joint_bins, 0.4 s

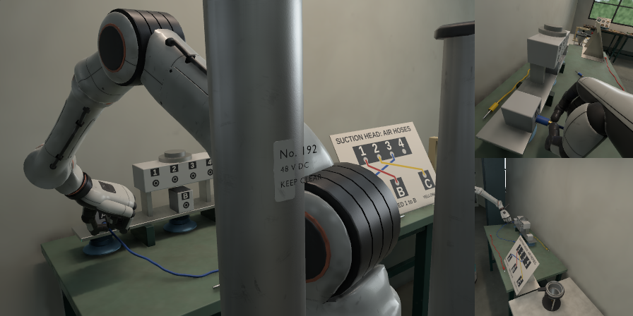R joints -19 50 77 143 -66 -15, 811 86 86, 42 2 -91, 6 -100 1, 0, tips 23 55 155, 26 77 158, 9 63 89, -14 60 80, -31 60 72. Torso joints 538. Base. Camera -256 278 490, 86 -47 -21, -49 -87 -4

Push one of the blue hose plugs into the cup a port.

128 127 130 127 129 129 8 129 121 128 127 135 127 128 127 133 128 127 130 128 127 131 128 128 128 128
